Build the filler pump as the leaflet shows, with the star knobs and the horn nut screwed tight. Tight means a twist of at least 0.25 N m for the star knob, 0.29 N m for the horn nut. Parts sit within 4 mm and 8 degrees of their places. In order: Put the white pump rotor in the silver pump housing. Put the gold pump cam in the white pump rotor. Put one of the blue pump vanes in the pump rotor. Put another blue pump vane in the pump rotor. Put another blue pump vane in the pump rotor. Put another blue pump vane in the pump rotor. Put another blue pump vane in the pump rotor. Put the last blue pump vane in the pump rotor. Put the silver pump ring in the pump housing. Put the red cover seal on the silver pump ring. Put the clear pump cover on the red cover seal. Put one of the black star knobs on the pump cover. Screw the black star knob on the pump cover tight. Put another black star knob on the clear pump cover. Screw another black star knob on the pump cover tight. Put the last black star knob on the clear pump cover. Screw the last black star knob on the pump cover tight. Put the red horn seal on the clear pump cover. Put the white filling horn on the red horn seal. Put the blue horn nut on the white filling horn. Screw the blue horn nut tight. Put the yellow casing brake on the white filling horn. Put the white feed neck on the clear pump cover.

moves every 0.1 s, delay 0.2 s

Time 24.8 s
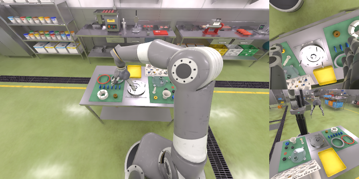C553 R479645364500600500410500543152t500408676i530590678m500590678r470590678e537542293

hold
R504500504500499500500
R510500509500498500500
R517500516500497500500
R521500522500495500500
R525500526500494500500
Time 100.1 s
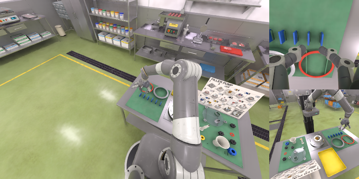C553 R522705393500600499414500551026t500471676i530625657m500521678r470624657e553575323

R494507505t500503499i500499500m500498499r500501500
Rt500508498i500498501m500494498r500497503
Rt500499502i500503498m500509504r500502498
Rt500499501i500501499m500502501r500500499
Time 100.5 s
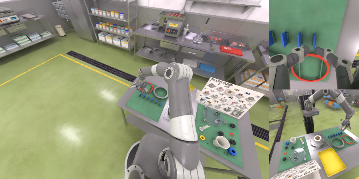C553 R519709396500600500414500551012t500478674i530622659m500513675r470623658e551579325

Rt500495501i500502499m500511502r500502498
R499503500t500497501
R499506500m500506501
R500510500
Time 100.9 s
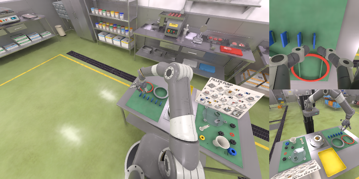C553 R518709396500600500414500551022t500475675i530625657m500521677r470624657e551579325

R500512500
R499514499
R499514500
R500514500
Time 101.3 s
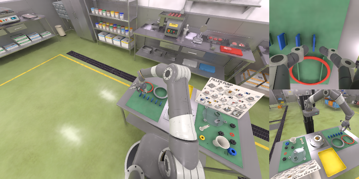C553 R518715396500600500414500551025t500474676i530625657m500523678r470625657e550582327

R500513500
R500510500
R500507500
R500503500
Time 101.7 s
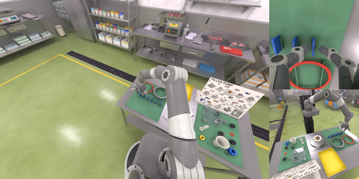C553 R518720396500600500414500551025t500474676i530625657m500523678r470625657e549586329

R500501500
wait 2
Rt500505500m500495500
hold
Rt500505500m500495500
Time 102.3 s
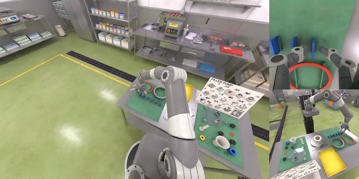C553 R518721396500600500414500551025t500474676i530625657m500523678r470625657e549587329

Rt500505500m500495500
Rt500505500m500495500
Rt500505500m500495500
Rt500505500m500495500
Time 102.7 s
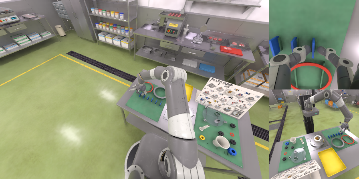C553 R518721396500600500414500551012t500481676i530625657m500517678r470625657e549587329

Rt500505500m500495500
Rt500505500m500495500
Rt500502499m500497499
Rt500505497i500497503m500491496r500496504
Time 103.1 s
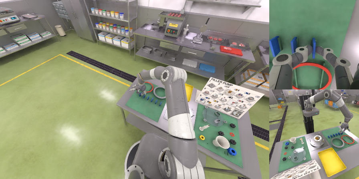C553 R518721396500600500414500551003t500485676i530625657m500512679r470625657e549587329

Rt500508496i500493506m500486493r500493506
Rt500509496i500492506m500486493r500493506
Rt500510496i500492506m500486493r500492506
Ri500492506m500486494r500492506
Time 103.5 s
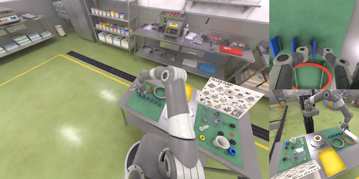C553 R518721396500600500414500551001t500486676i530620661m500511678r470620661e549587329

Ri500492505r500492506
Ri500492505r500492505
Ri500492505r500492505
Ri500492505r500493504
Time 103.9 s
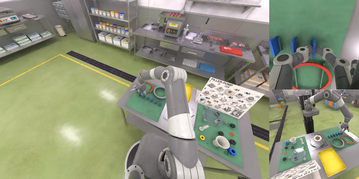C553 R518721396500600500414500551001t500487676i530610668m500511678r470611668e549587329

Ri500492505r500493504
Ri500493504r500494503
hold
Ri500498501r500496502
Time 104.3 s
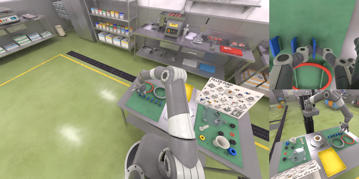C553 R518721396500600500414500551001t500487676i530600674m500511678r470602673e549587329

hold
hold
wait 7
R500497500
R500494499
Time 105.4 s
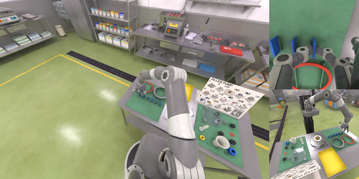C553 R518721396500600500414500551001t500487676i530598676m500511678r470597676e549587329

R500491499
R500490499
R500490499
R501489500
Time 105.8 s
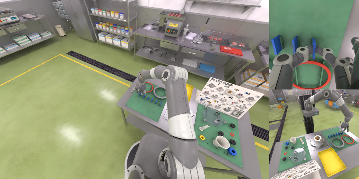C553 R518718396500600500414500551001t500487676i530598676m500511678r470597676e549584328

R501490500
R500493500
R500496500
hold
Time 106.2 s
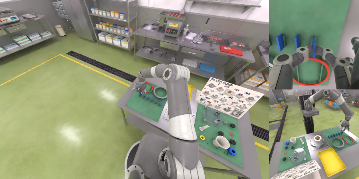C553 R518714396500600500414500551001t500487676i530598676m500511678r470597676e550582327

R500500500
hold
R500499500
R500491500
R501482500
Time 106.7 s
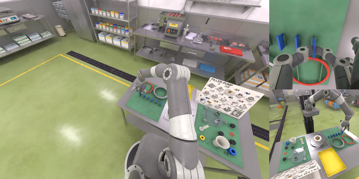C553 R518714396500600500414500551001t500487676i530598676m500511678r470597676e550581327

R503474499
R506471497499499500500
R513473494500498500500
R522478490500497500500
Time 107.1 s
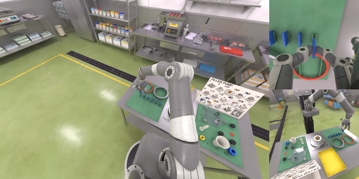C553 R519703395500600500414500550001t500487676i530598676m500511678r470597676e551575323

R532484485500495501500e526481486
R537489481500495501500
R540490480500495501500
R538489481499494501500
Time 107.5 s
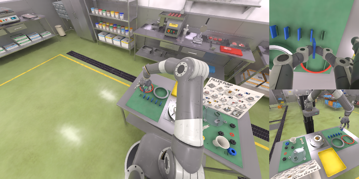C553 R532696389499600501410499545001t500487676i530598676m500511678r470597676e561566316

R539489482499494501500
R541491481500495501500
R541491481500495501500
R540491481500494501500
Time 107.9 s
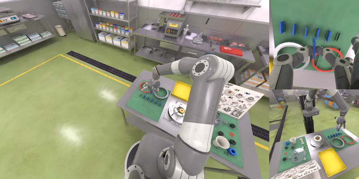C553 R547692382498600501407497537001t500487676i530598676m500511678r470597676e569560310

R540492482500494501500
R540493482500495501500
R541496482500495501500
R540499481499494501500
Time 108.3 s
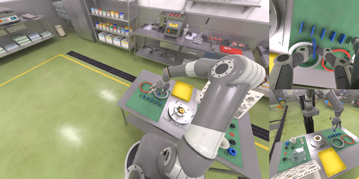C553 R567688372496600502404495528001t500487676i530598676m500511678r470597676e582554298

R539502482499494501500
R540504482500494501500
R541504481500493501500
R541504481500493500500
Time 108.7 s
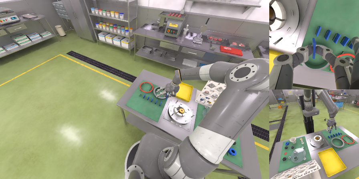C553 R584689364494600501402493519001t500487676i530598676m500511678r470597676e591553290

R541505481500494500500
R541505482499494501500
R540506483499494501500
R537509485500495501500
